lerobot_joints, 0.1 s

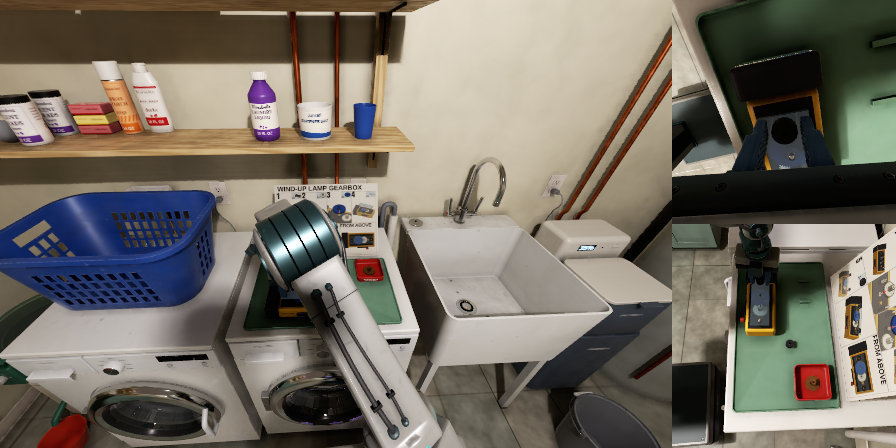R joints -41 40 -21 90 17 52 114, 561 255 94, 0 0 -100, 98 -17 0, 33. Torso joints 535. Base. Camera 11 143 715, 82 -7 -57, -9 -100 0
{"j1.pos": -41.2, "j2.pos": 40.3, "j3.pos": -21.0, "j4.pos": 90.5, "j5.pos": 17.2, "j6.pos": 52.4, "j7.pos": 114.2, "grip.pos": 30, "t1.pos": 535.4, "forward.pos": 0.0, "left.pos": 0.0, "turn_left.pos": 0.0}

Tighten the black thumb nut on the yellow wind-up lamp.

{"j1.pos": -36.2, "j2.pos": 39.3, "j3.pos": -13.5, "j4.pos": 90.4, "j5.pos": 11.0, "j6.pos": 51.6, "j7.pos": 88.1, "grip.pos": 30, "t1.pos": 535.4, "forward.pos": 0.0, "left.pos": 0.0, "turn_left.pos": 0.0}
